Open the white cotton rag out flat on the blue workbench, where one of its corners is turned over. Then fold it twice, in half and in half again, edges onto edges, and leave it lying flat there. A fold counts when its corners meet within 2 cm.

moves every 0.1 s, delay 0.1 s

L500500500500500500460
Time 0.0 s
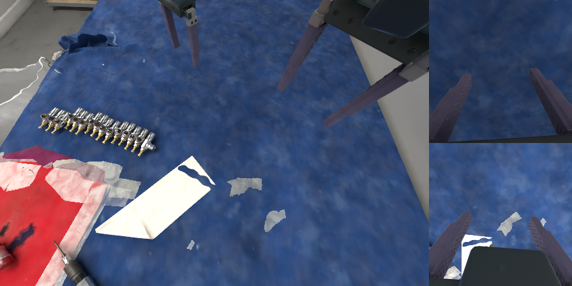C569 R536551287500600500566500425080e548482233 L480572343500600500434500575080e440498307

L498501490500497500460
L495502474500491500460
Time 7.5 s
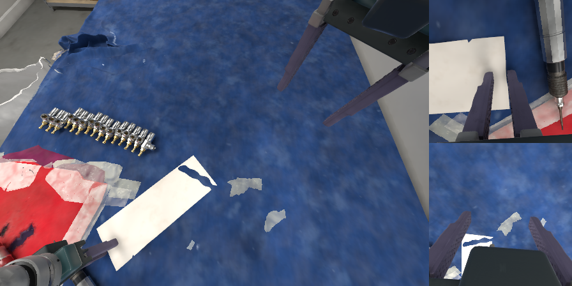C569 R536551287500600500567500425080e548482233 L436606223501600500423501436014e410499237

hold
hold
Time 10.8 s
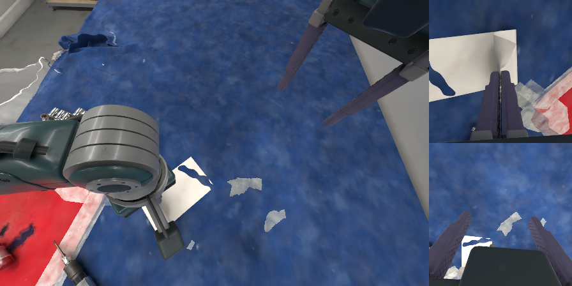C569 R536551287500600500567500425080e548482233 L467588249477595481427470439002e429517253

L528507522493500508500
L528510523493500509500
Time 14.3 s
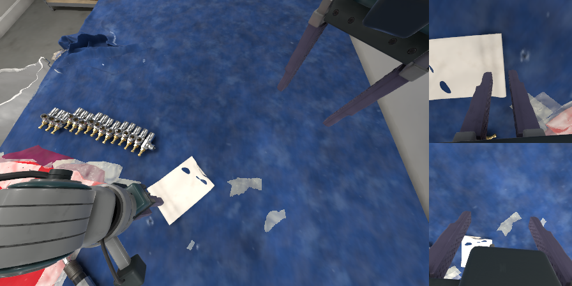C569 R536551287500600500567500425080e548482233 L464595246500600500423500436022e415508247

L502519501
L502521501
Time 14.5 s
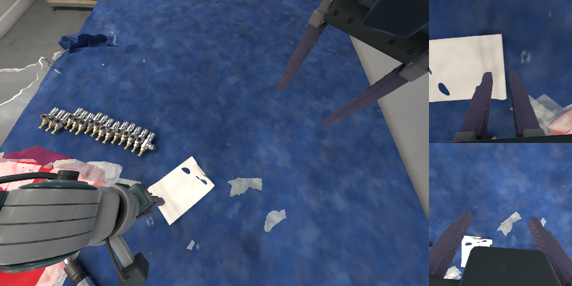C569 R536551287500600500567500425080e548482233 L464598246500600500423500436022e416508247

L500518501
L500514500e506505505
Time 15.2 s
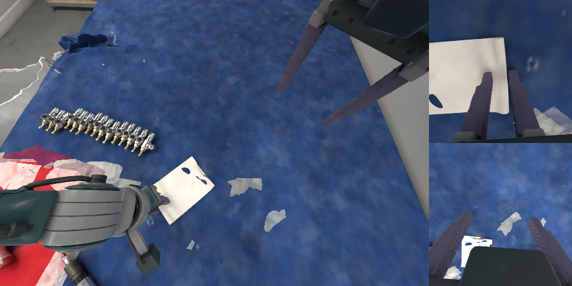C569 R536552287500600500567500425080e548482233 L464606247500600500423500436022e421512248

hold
L498502499
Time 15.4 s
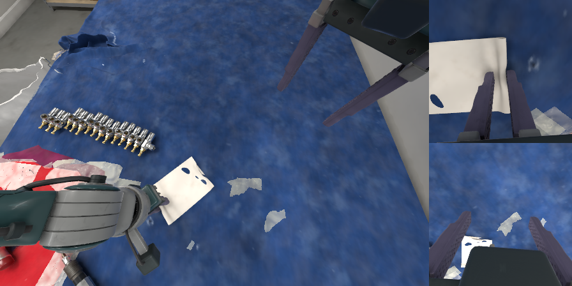C569 R536551287500600500567500425080e548482233 L465606247501600501423501436008e420511248

hold
hold
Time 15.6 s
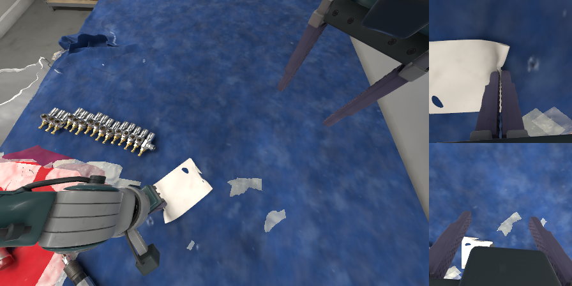C569 R536552287500600500567500425080e548482233 L464606247501600500423501436002e420511248

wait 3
L500500500
L502493502
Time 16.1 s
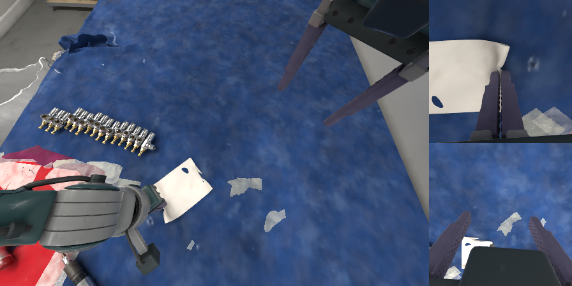C569 R536551287500600500567500425080e548482233 L464606247500600500423500436002e420511248

L506484505
L511478510499500501500
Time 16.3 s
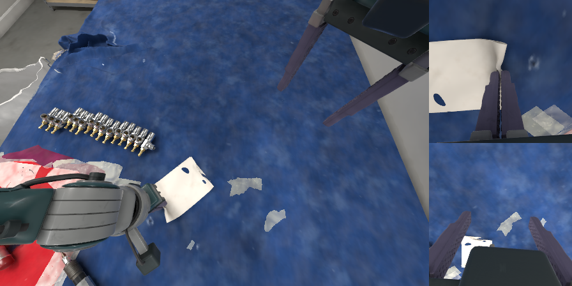C569 R536551287500600500567500425080e548482234 L465604247500600500423500436002e420511248

L517477514498500503500
L522480519494500508500
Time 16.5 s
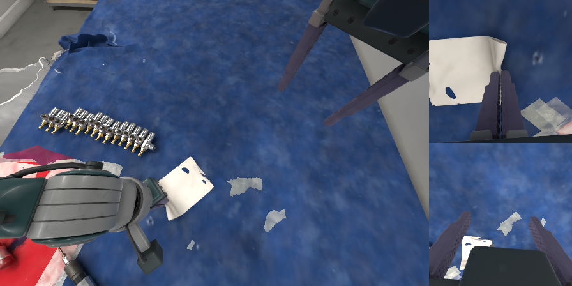C569 R536551287500600500567500425080e548482233 L469597251498600499423498436002e421512250

L523486520491500512500
L523491519489500513500
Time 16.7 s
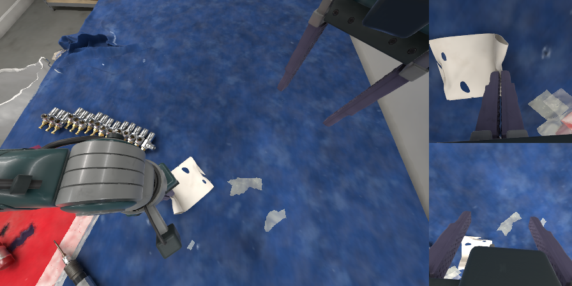C569 R536551287500600500567500425080e548482233 L474594255490599492424487436002e428516253

L519495515489500513500
L512498509492500508500
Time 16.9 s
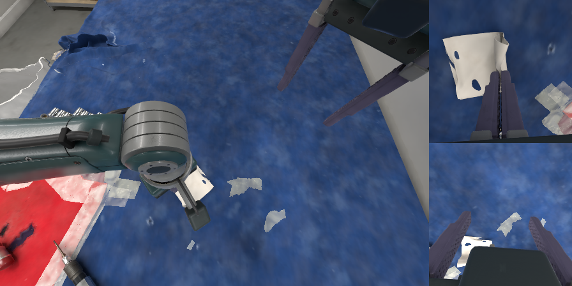C569 R536551287500600500567500425080e548482233 L478593259480597484426474438002e438520257

hold
hold
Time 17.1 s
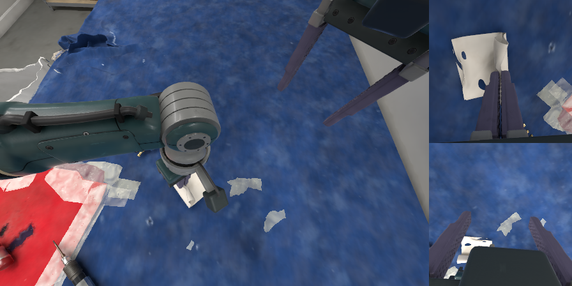C569 R536551287500600500567500425080e548482233 L479593259478596481427471439002e440520258

hold
hold
hold
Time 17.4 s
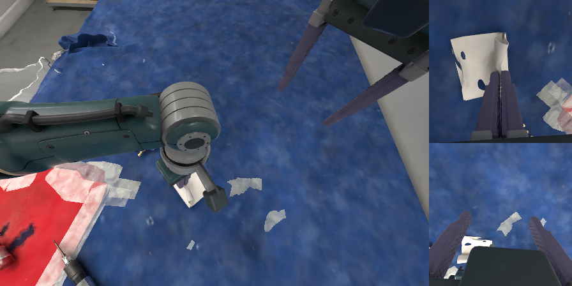C569 R536551287500600500567500425080e548482233 L479593259478596481427471438002e440520258

L506502506496500505500
L513504511493500510500
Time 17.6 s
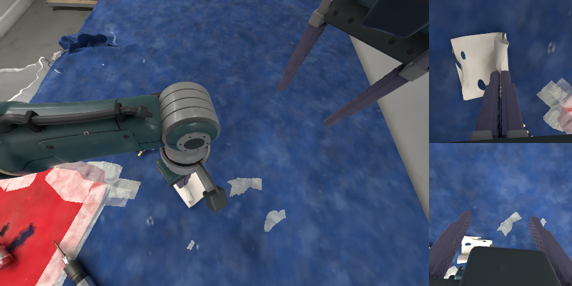C569 R536552287500600500567500425080e548482233 L480593260476595479427468439002e443521259

L518507514491500511500
L517511513492500510500
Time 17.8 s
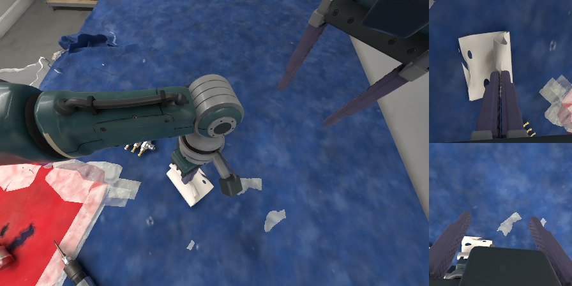C569 R536551287500600500567500425080e548482233 L484595263467591473431458442002e453521264

L515514511495500506500
L512515508497500503500
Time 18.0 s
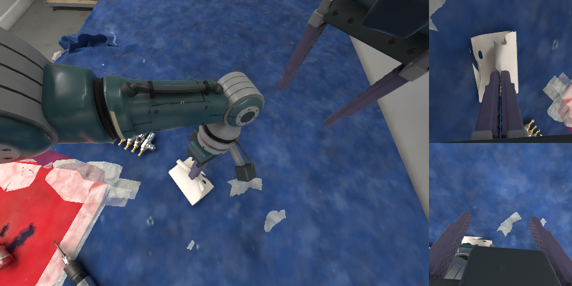C569 R536551287500600500567500425080e548482233 L487598266463587469433451444002e463520268

L507515506
L504513504500500501500
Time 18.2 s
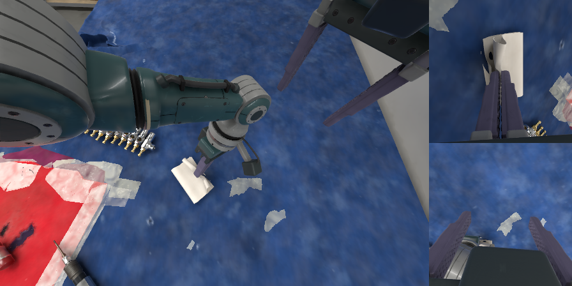C569 R536551287500600500567500425080e548482233 L489601267462587468434450444002e469518270

L501508502
L500503501501500500514
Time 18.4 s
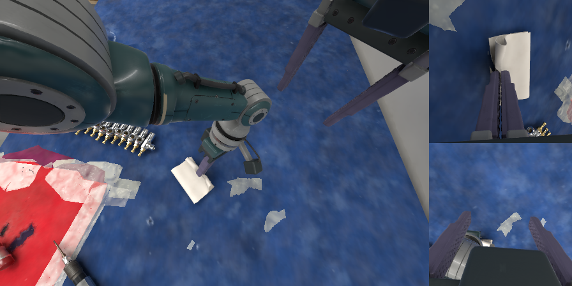C569 R536551287500600500567500425080e548482233 L490603267461586468434450444002e472517271

L500501500500500500510
L500500500500500500500
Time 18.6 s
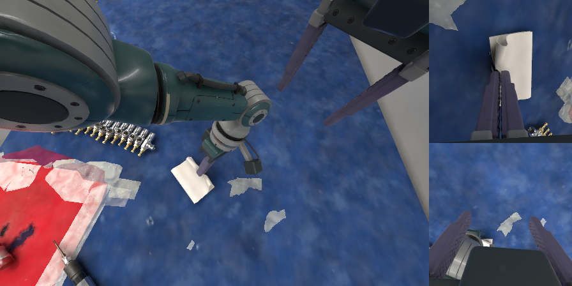C569 R536551287500600500567500425080e548482233 L490603267461587468434450444002e472517271

hold
hold
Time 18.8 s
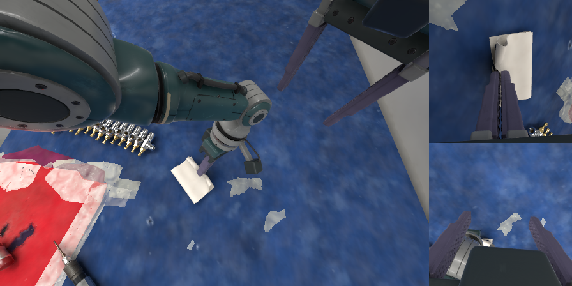C569 R536551287500600500567500425080e548482233 L490603268461587468434450444002e472517271

hold
L501499501
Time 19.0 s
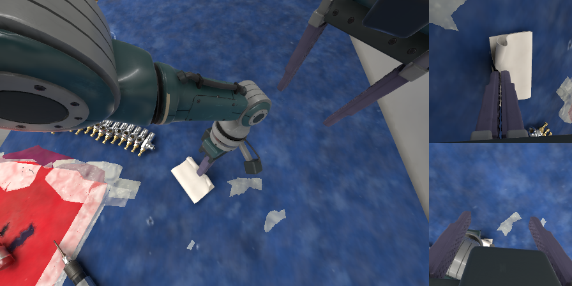C569 R536551287500600500567500425080e548482233 L490603268461587468434450444003e472517271

L504496504
L508492507
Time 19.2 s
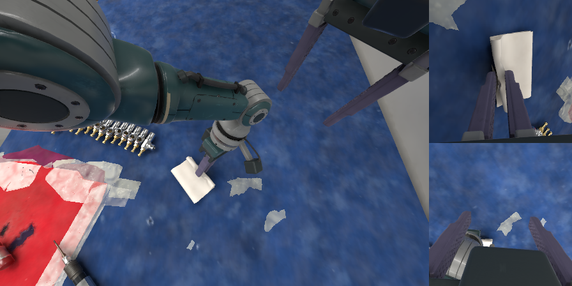C569 R536551287500600500567500425080e548482233 L490602268461587468434450444012e473516271

L508489506500504498500
L505487504499509496503
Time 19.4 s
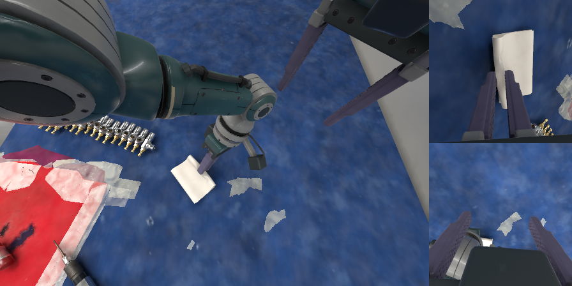C569 R536551287500600500567500425080e548482233 L492600270462587469432451445012e473516272

L500490502499514495500
L499494502500516494540
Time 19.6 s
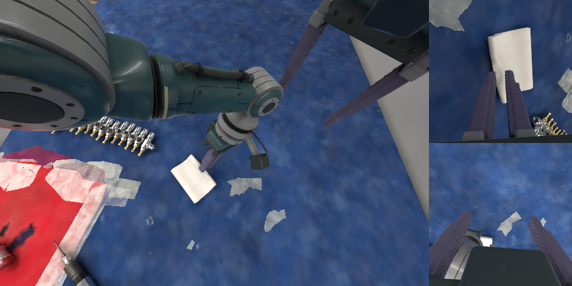C569 R536551287500600500567500425080e548482233 L493598270462588471427452451012e471517271

L499496501500517494540
L499496501499518494540
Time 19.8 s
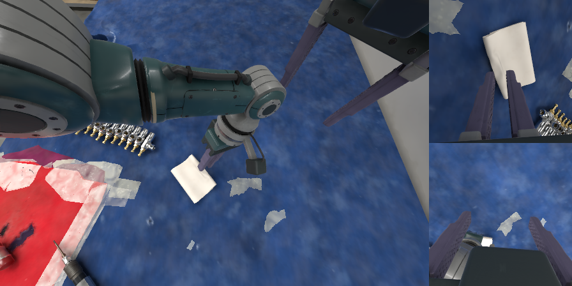C569 R536551287500600500567500425080e548482233 L492597270463590476419456460020e468518270

L499496500499518494540e486503502
L498497499499518494540
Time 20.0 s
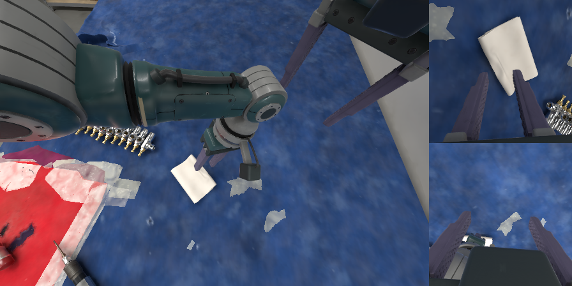C569 R536551287500600500567500425080e548482233 L492596271465592482411461475042e463519270

L497498498499517494538
L498498498499517493500
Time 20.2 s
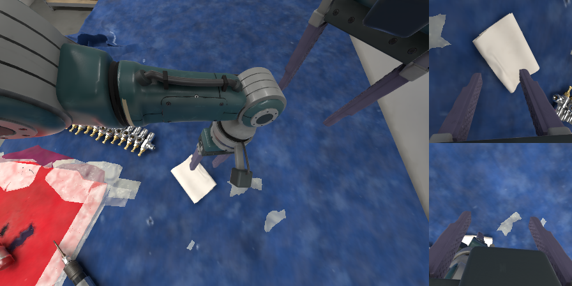C569 R536551287500600500567500425080e548482233 L492595270466593485408464484056e462520270

L498498499499517493500
L497499498499517494500
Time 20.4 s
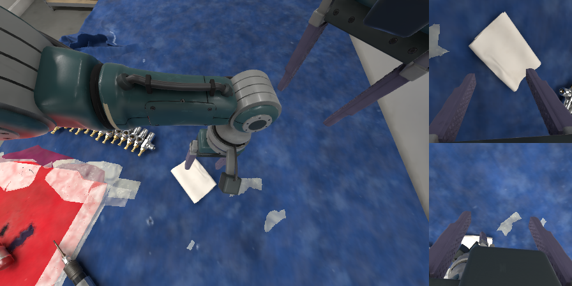C569 R536551287500600500567500425080e548482233 L491595270470595488405469496074e458520270

L497500497499517494500
L497500498500518493500
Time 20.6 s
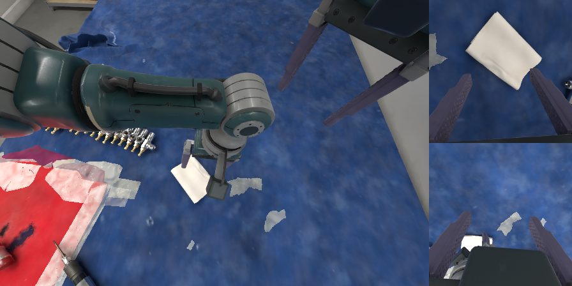C569 R536551287500600500567500425080e548482233 L491595270473596491404473509080e455520270

L497500498500518493500
L497500497499517494500
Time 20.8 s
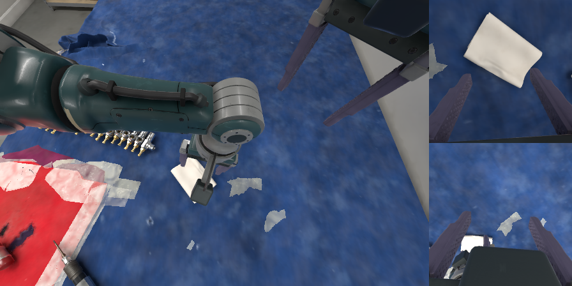C569 R536551287500600500567500425080e548482233 L490594269477597495405479522080e452520271

L497501497499517494500
L497501497499517494500
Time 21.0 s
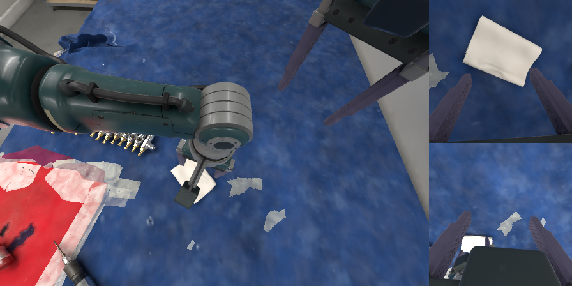C569 R536551287500600500567500425080e548482233 L490594269481598497408483534080e448520271

L497502497499517494500
L498502497499517493500
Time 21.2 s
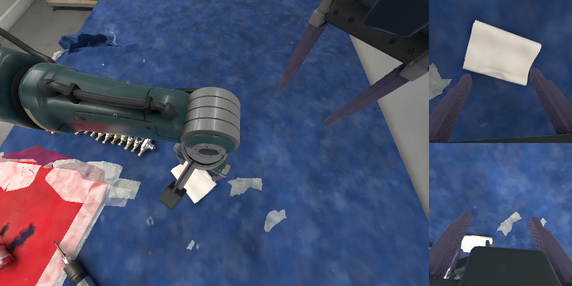C569 R536551287500600500567500425080e548482233 L489595268486599499414489549080e444520273

L497502496499517493500
L497503496499518493500
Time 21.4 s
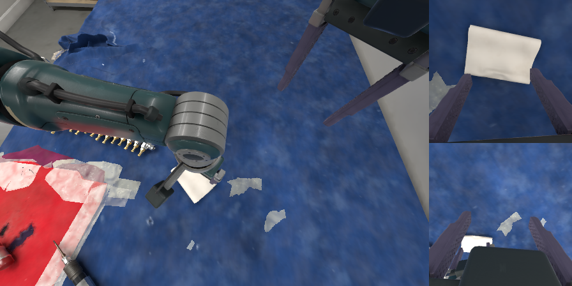C569 R536551287500600500567500425080e548482233 L488595267490600500418492557080e442519274

L498504497500518493500
L498503498500516494500
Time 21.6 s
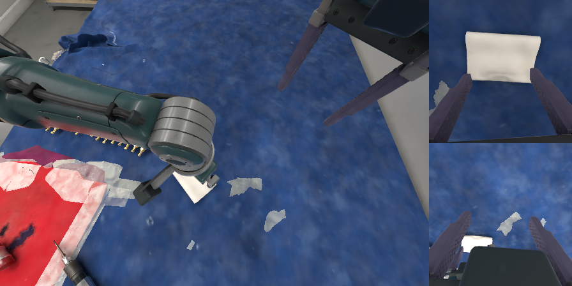C569 R536551287500600500567500425080e548482233 L488596266497600500429497570080e438518275

L499502499499510496500
hold
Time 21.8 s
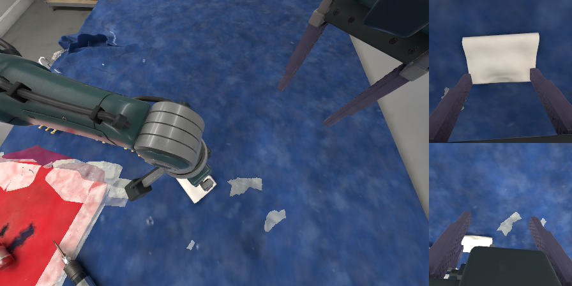C569 R536551287500600500567500425080e548482233 L487596266500600500434500576080e437517276

L500500500
hold
L501501500
L503507504
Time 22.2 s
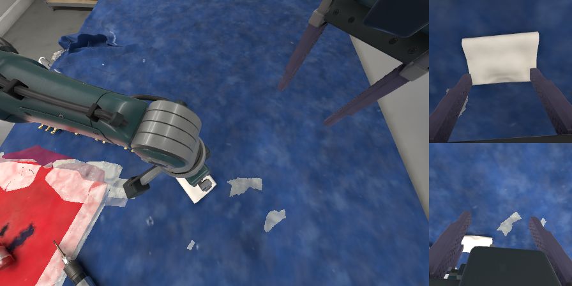C569 R536551287500600500567500425080e548482233 L487597266500600500435500576080e436517277

L505513507500501500500
L506515507
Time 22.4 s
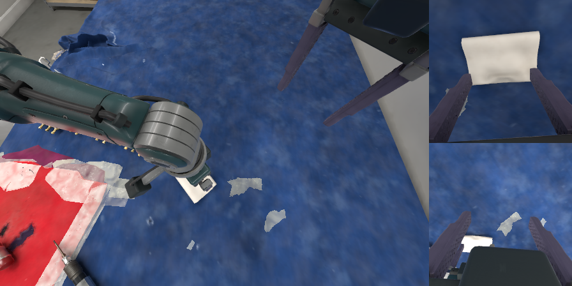C569 R536551287500600500567500425080e548482233 L488599267500600500435500576080e438518277

L505513504
L504510503
